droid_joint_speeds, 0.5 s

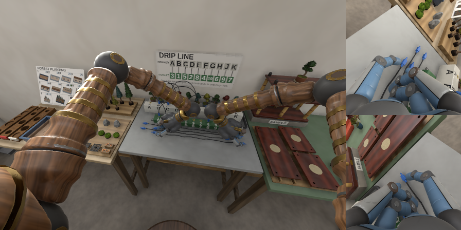R joints 24 103 -128 101 84 -95 -16, 652 -307 48, -2 -71 -70, -1 70 -71, 0, tips 0 33 125, 22 0 179, 0 -27 67, -23 0 179. L joints 11 103 -130 94 93 -94 -13, 652 194 44, -2 71 -71, 2 71 71, 0, tips 0 -33 125, 23 0 179, 0 27 67, -22 0 178. Torso joints 230. Base. Camera 120 12 700, 72 12 -68, 16 -99 0

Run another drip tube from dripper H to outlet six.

[0.02, -0.03, -0.03, -0.03, -0.05, 0.03, -0.02, 1.00, 0.000, 0.001, 0.002, 0.000, 0.000, 0.000, 0.000, 0.000, 0.000, 0.000, 0.000, 0.000, 0.05, -0.05, -0.03, 0.03, -0.06, 0.03, 0.05, 1.00, 0.000, 0.000, 0.000, 0.000, 0.000, 0.000, 0.000, 0.000, 0.000, 0.000, 0.000, 0.000, 0.000, 0.000, 0.000, 0.000]
